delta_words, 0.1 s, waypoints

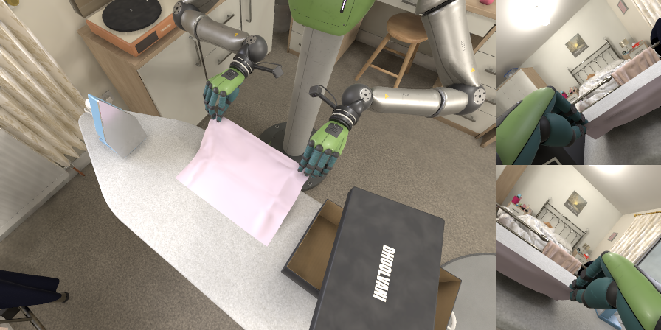R -101 594 467, -37 79 -49, -47 -61 -63, 0, tips 14 41 126, 22 49 125, 3 48 126, -12 47 122, -27 49 109. L 131 594 296, -38 78 -50, 46 63 63, 0, tips 14 -42 124, 23 -49 125, 4 -49 126, -13 -47 122, -27 -49 109. Camera 1588, -2 89 46, 100 2 0

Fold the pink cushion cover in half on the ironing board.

R right 2 up 34 away 2 tipaway 7 tipright 5t503519494i498490496m501494497r500501500l500500500 L right 2 up 36 tipaway 8 tipright 5t503485494i498509497m501504498l500499500
